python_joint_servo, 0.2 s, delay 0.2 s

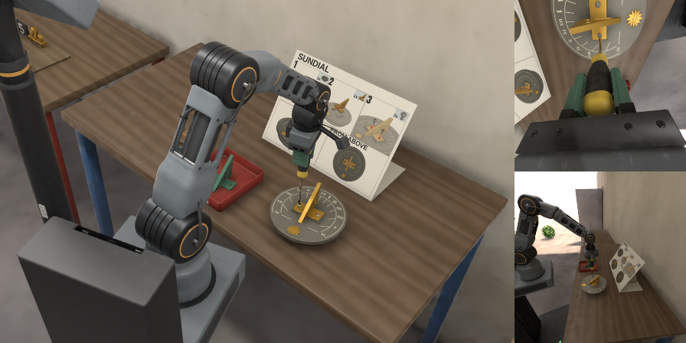R joints 18 22 107 0 51 74, 473 -134 1065, 0 0 -100, -100 3 0, 29. Torso joints 595. Base. Camera -570 -413 1982, 69 27 -67, 39 -92 3
arm.servo_j([0.314, 0.378, 1.874, 0.002, 0.888, 1.290])
arm.gripper.move(0.029)
torso.move(0.595)
base.move(0.000, 0.000, 0.000)

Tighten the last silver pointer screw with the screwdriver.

arm.servo_j([0.321, 0.372, 1.883, 0.003, 0.887, 0.309])
arm.gripper.move(0.000)
